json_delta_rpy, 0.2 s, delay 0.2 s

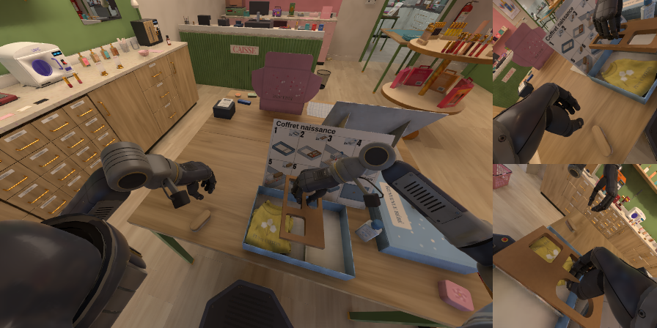R 422 -94 142, 0 4 -100, -13 99 4, 7, tips 15 34 125, 21 57 125, 5 55 125, -12 54 121, -28 53 109. L 340 207 193, 0 0 -100, -90 44 0, 15, tips 15 -32 125, 21 -62 125, 4 -62 126, -13 -62 122, -28 -64 109. Base. Head 14 48. Camera 110 18 618, 65 17 -74, 25 -97 0

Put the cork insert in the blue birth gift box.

{"right": {"position": {"x": 0.0, "y": -0.6, "z": -0.1}, "rotation": {"roll": 0.1, "pitch": 0.0, "yaw": 0.0}, "grip": 0.00}, "left": {"position": {"x": 0.0, "y": -0.6, "z": 0.1}, "grip": 0.15}, "base": {"forward": -6.0, "left": -38.5, "turn_left": 0.0}}
